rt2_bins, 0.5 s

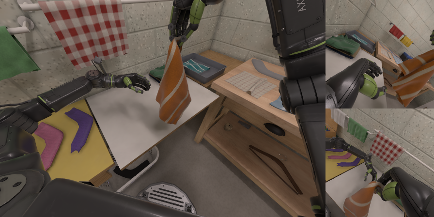R 450 46 386, -11 19 -98, 40 91 13, 0, tips 18 44 122, 22 58 126, 5 58 125, -12 52 122, -27 54 109. L 487 187 176, -34 -90 -26, -93 36 0, 37, tips 15 -21 124, 21 -73 125, 4 -73 125, -12 -73 122, -27 -75 109. Base. Head 12 48. Camera 100 18 494, 65 14 -74, 21 -98 0

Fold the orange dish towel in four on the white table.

0 128 128 128 128 128 128 255 128 128 128 128 128 128 128 128 128 128 128 128 128 128 128 128 128 128 128 128 128 157 128 128 128 128 128 128 128 128 128 128 128 128 128 128 128 128 128 128 128 128
